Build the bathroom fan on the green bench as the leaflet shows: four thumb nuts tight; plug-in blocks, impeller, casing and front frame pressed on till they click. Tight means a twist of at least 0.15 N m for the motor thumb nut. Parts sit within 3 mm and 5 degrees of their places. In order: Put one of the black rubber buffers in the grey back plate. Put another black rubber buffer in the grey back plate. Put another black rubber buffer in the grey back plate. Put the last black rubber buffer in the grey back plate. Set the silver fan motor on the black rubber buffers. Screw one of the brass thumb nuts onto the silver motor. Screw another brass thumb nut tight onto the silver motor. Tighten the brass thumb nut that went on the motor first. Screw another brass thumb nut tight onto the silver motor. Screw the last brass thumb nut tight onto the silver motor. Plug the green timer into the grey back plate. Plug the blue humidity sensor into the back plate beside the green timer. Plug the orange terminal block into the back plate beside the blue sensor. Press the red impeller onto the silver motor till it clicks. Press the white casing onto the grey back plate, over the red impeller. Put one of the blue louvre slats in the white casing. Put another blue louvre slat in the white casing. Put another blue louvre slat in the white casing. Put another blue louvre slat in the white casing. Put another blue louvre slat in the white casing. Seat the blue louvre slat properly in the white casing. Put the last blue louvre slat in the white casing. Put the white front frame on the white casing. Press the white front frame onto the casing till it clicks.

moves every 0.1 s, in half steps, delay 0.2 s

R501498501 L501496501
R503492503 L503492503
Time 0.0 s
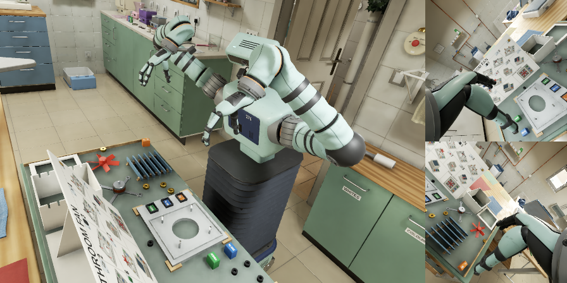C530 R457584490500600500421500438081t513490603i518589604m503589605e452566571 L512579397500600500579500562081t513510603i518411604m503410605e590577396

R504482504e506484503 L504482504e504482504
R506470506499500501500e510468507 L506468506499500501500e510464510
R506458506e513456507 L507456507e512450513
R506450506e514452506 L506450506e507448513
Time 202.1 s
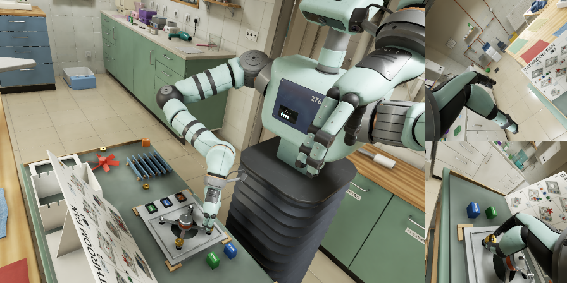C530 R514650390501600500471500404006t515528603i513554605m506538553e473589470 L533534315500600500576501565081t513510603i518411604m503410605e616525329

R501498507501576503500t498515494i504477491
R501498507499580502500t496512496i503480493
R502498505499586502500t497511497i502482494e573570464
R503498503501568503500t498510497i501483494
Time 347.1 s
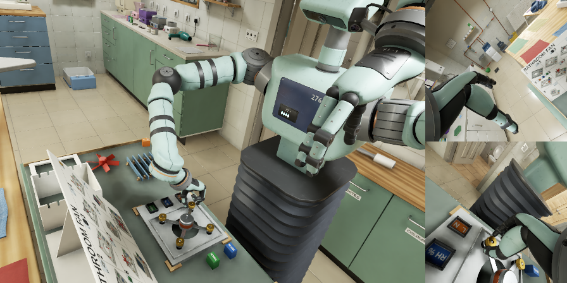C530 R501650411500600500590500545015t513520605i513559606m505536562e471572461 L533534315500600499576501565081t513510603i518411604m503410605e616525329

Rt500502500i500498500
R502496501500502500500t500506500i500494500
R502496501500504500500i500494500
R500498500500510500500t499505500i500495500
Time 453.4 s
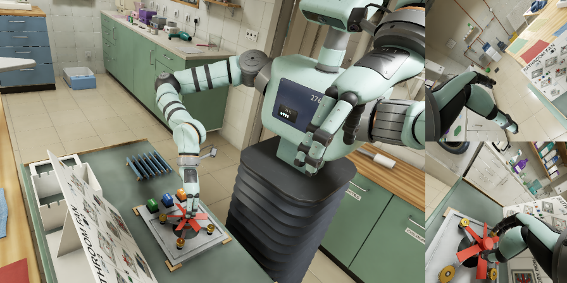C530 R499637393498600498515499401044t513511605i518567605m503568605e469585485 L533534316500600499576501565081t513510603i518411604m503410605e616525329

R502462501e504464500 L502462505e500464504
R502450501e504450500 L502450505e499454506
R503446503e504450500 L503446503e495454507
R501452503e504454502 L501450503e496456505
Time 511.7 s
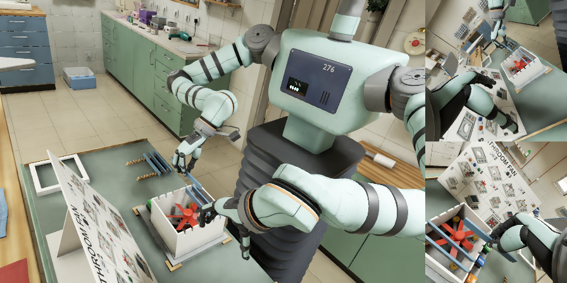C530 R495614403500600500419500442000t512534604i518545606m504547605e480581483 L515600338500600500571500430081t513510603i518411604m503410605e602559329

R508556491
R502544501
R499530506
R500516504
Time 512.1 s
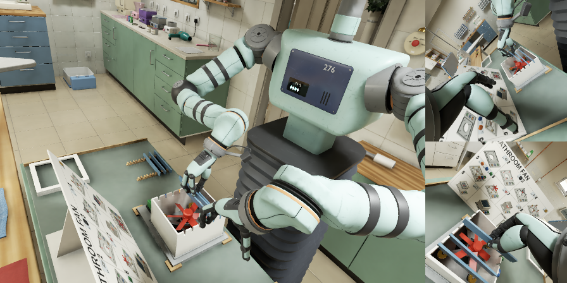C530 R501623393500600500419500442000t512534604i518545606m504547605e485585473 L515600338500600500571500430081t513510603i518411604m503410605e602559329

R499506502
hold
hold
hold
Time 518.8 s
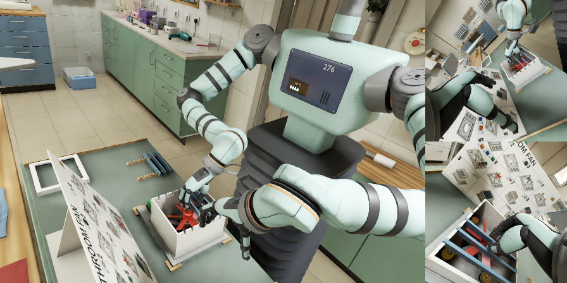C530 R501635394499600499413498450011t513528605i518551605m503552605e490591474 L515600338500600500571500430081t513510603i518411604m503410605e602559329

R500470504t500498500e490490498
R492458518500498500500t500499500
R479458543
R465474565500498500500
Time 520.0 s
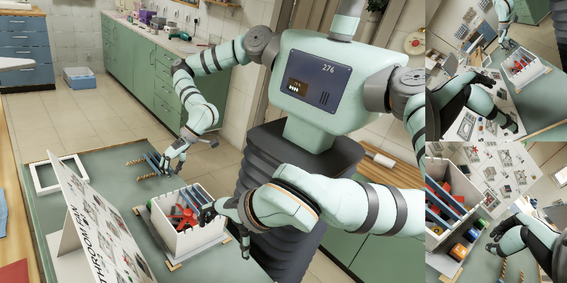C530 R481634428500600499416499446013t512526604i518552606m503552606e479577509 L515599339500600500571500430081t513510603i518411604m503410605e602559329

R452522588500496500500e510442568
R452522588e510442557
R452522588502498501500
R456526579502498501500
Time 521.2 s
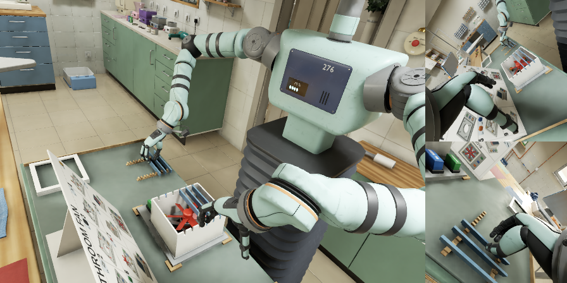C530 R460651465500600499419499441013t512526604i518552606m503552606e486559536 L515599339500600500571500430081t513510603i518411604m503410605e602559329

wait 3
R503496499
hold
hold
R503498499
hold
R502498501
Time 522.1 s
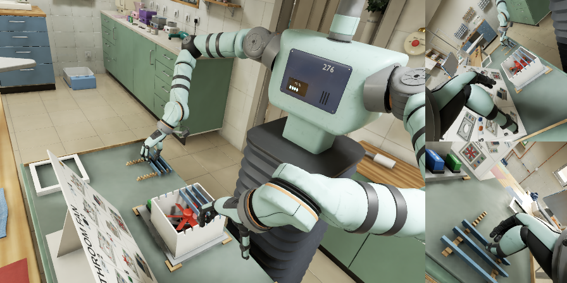C530 R460651465500600499419499441013t512526604i518552606m503552606e486560536 L515599339500600500571500430081t513510603i518411604m503410605e602559329

R502508501
R502518501500502500500
R502516501
R502510501
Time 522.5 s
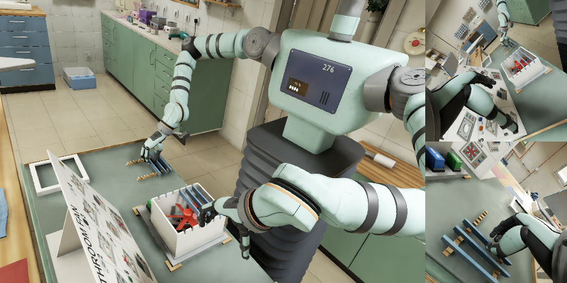C530 R460652465500600499419499441013t512526604i518552606m503552606e486561536 L515599339500600500571500430081t513510603i518411604m503410605e602559329

hold
hold
hold
Rt500504501i500494500m500494500
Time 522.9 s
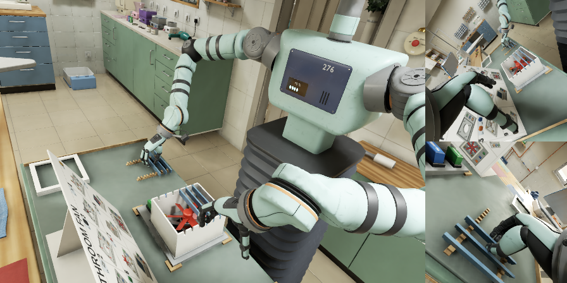C530 R460655465500600499418500442013t512526604i518552606m503552606e486563536 L515599339500600500571500430081t513510603i518411604m503410605e602559329

hold
Rt500505500i500494500m500494500
Rt500507499i500494499m500494499
Rt500507499
Rt500503499i500498499m500498499
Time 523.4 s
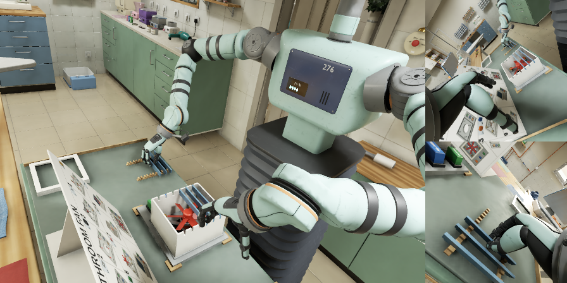C530 R460655465500600499418500442003t512531605i518546606m503546606e486563536 L515599339500600500571500430081t513510603i518411604m503410605e602559329

Rt501507497i499496498m500498498
Rt502511495i499493497m500496497
Rt502512496
R503488499t501511496
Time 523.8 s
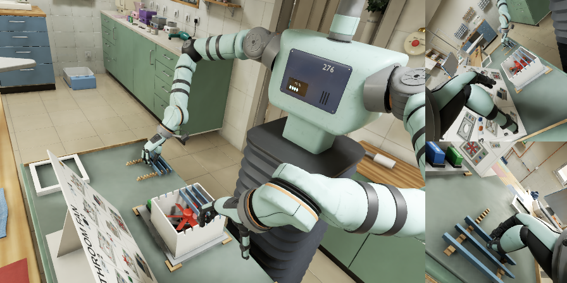C530 R460655465500600499418499442000t512532605i518545605m503545605e486563536 L515599339500600500571500430081t513510603i518411604m503410605e602559329

R504472495
R511458481
R522454459e483486484
R533452440
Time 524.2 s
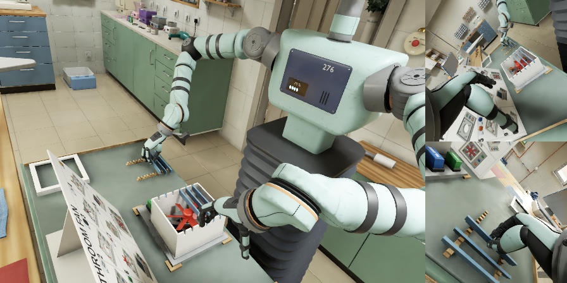C530 R460651464500600499418499442000t512532604i518544605m503545605e486562536 L515599339500600500571500430081t513510603i518411604m503410605e602559329

R538450423
R541448416
R544448415
R544448415
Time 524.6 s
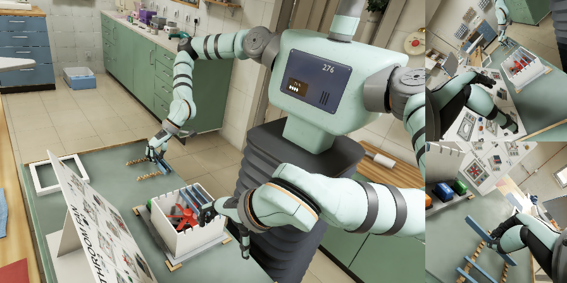C530 R467641450500600499418499442000t512533604i518545605m503545605e482561531 L515599339500600500571500430081t513510603i518411604m503410605e602559329

R543448416e478526427
R543448416
R544448415
R542448414
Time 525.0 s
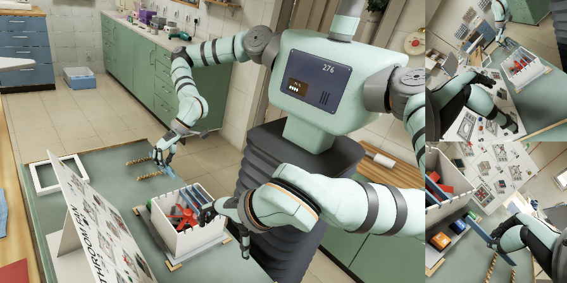C530 R476630431500600499418499442000t513533604i518545605m503545605e478568518 L515599339500600500571500430081t513510603i518411604m503410605e602559329

R541448416
R543448416e494508399
R543450416500498500500e498498394
R543466416
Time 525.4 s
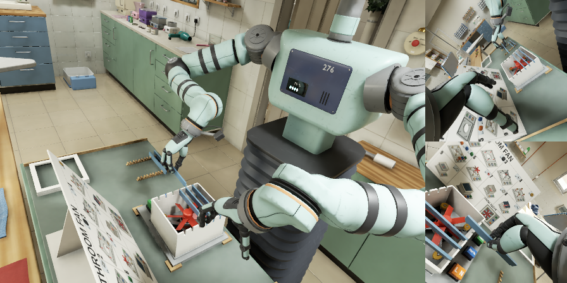C530 R485620412500600500418500442000t513533604i518545605m503545605e475574498 L515600339500600500571500430081t513510603i518411604m503410605e602559329

R542492418
R535522435
R521548463
R507556488
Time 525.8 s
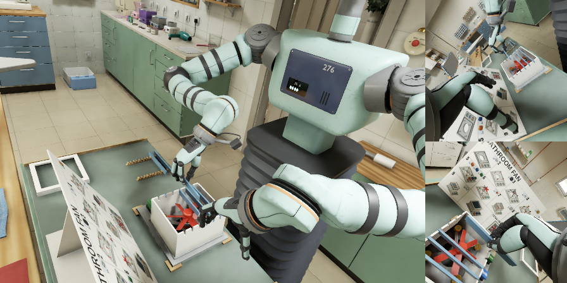C530 R494615394500600500419500442000t513533604i518545605m503545605e477575476 L515600338500600500571500430081t513510603i518411604m503410605e602559329

R502546501
R499532506
R498516504
R501506503
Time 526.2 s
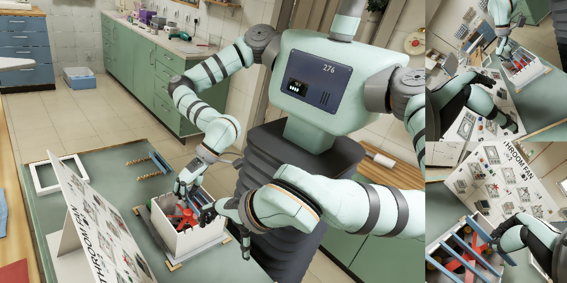C530 R496626390500600500419500442000t513533604i518545605m503545605e482580471 L515599338500600500571500430081t513510603i518411604m503410605e602559329

hold
hold
hold
Rt500510497i499492497
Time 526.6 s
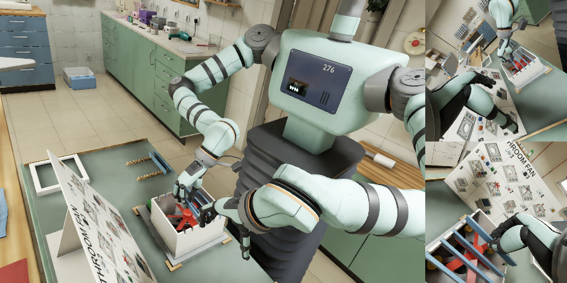C530 R496628390500600500419500442000t513533604i518545605m503545605e482582472 L515600338500600500571500430081t513510603i518411604m503410605e602559329

hold
hold
R498498504
hold
hold
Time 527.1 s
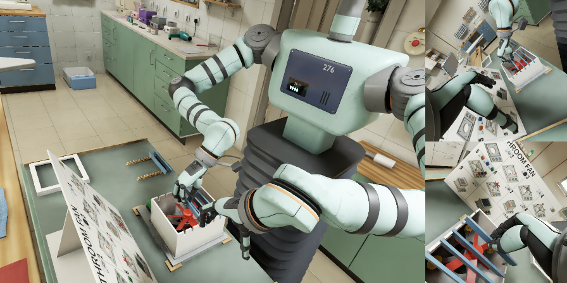C530 R496628390500600500419500442000t512532604i517544605m503545605e482582472 L515599338500600500571500430081t513510603i518411604m503410605e602559329

hold
R502500505494500504500
R504502506489498506500
R503504503491498505500
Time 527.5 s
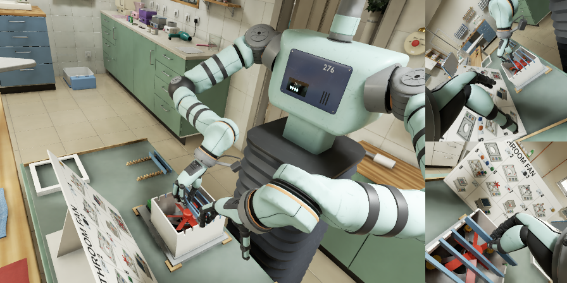C530 R496628390499600499419499442000t512532604i517544605m503545605e482581472 L515600338500600500571500430081t513510603i518411604m503410605e602559329

R501504503
R502504501
R502504501
R501502503
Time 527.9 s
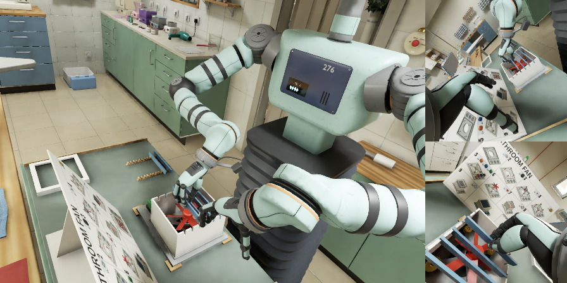C530 R496630391497600494420494441000t512532605i517544605m503545605e482583474 L515599339500600500571500430081t513510603i518411604m503410605e602559329

R501500503
hold
hold
hold
hold
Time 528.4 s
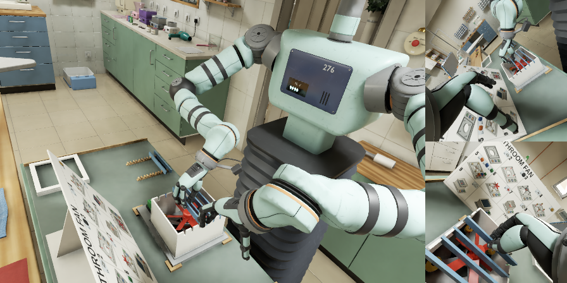C530 R496631391497600494420494441000t512532605i517544605m503545605e483583474 L515600338500600500571500430081t513510603i518411604m503410605e602559329

R500498500
R500502500
R501506503e498496499
R503508503
R501506503
R501508503
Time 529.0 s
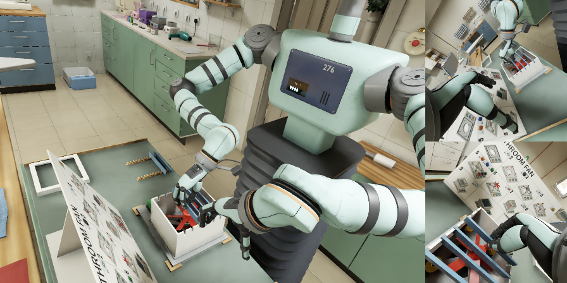C530 R496632390497600494420494441000t512532605i517544605m503545605e483583474 L515600338500600500571500430081t513510603i518411604m503410605e602559329

R501508503
R501506503t500511496i500493497m501497499
R501504503
hold
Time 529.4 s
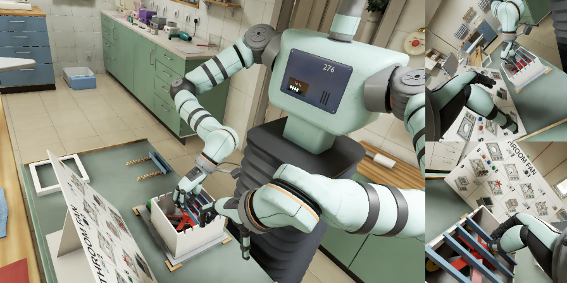C530 R496634391497600494420494441000t512532605i517544605m503545605e483584474 L515600338500600500571500430081t513510603i518411604m503410605e602559329

hold
hold
R502498501
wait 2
R502500501
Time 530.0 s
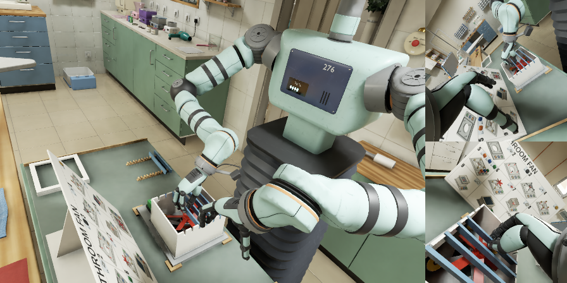C530 R496635390497600494419494441000t512533604i517544605m503545605e484584474 L515599338500600500571500430081t513510603i518411604m503410605e602559329

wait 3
R499498502t500505498i500496498m500498499
R499494502t501500500i500499500m500499500
R501476503t500499500i500501500m500501500
R499458506t500499500i500502500m500502500
R491444525501500498500t500498500i500502500m500503500e478474516
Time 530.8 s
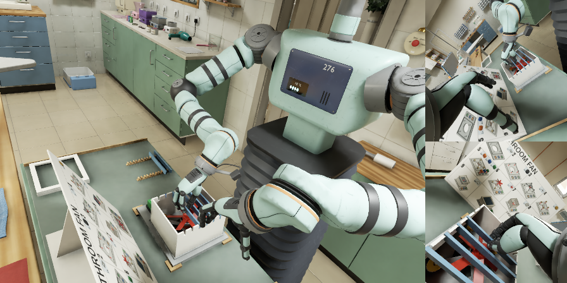C530 R496634390497600494419494441001t512531605i517545605m503545606e484584474 L515600338500600500571500430081t513510603i518411604m503410605e602559329

R484440546t500498500i500503500m500503500
R473468571503500499500t500497500i500505500m500505500
R465504590
R462524597503500499500
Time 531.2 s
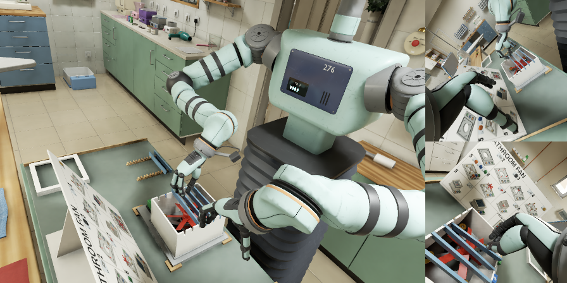C530 R493623397497600494420495441007t512529605i517548605m503549606e479580479 L515600338500600500571500430081t513510603i518411604m503410605e602559329

R462530597t501499500e490472596
R463532595503502499500e495466592
R465534594
R465532594503500499500
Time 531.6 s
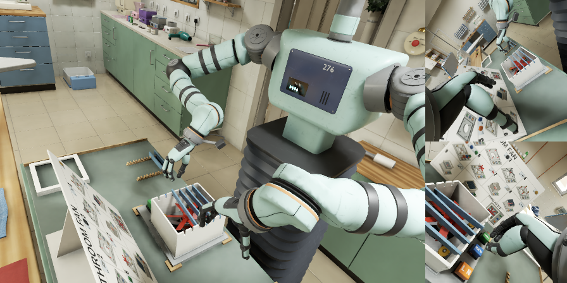C530 R486628415498600496420496441012t512527605i517551605m503552606e476575499 L515599339500600500571500430081t513510603i518411604m503410605e602559329

R463532593503500499500
R463532593
R465532594503500499500e516458564
R465532594e515454555
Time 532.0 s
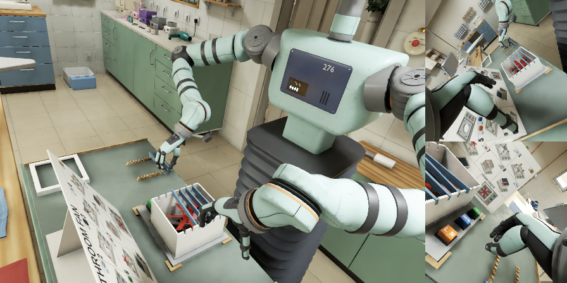C530 R477637438499600497419498441012t513527605i517552605m503552606e478567519 L515599339500600500571500430081t513510603i518411604m503410605e602559329

R464532591
R467528584503502499500
R471526575
R479522552
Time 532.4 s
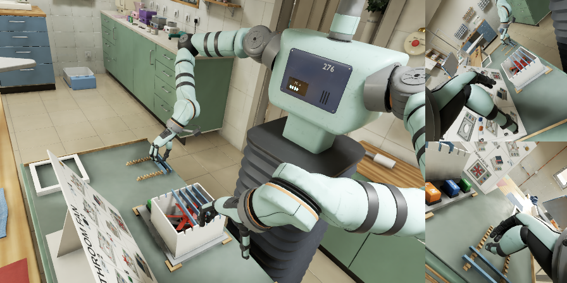C530 R469643456499600498419498441012t513527605i517552605m503552606e482558532 L515599339500600500571500430081t513510603i518411604m503410605e602558329

R489520530
R496514514
R501506503
hold
